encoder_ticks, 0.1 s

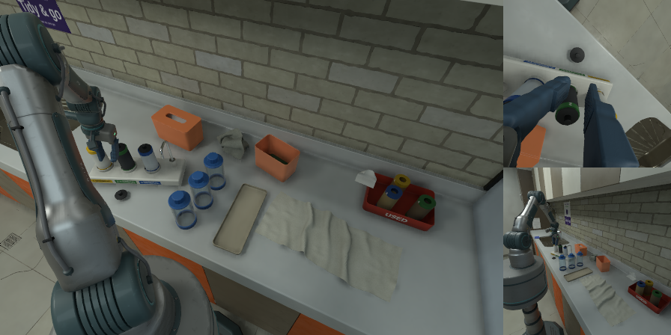R joints -56 40 98 16 37 14, 325 519 200, -9 17 -98, -49 85 19, 28. Torso joints 391. Base. Camera 49 -263 901, 56 33 -76, 53 -85 1
1407,2507,3167,2236,2469,2205,28,391,0,0,2048

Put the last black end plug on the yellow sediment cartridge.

1393,2541,3209,2269,2399,2179,28,391,0,0,2048
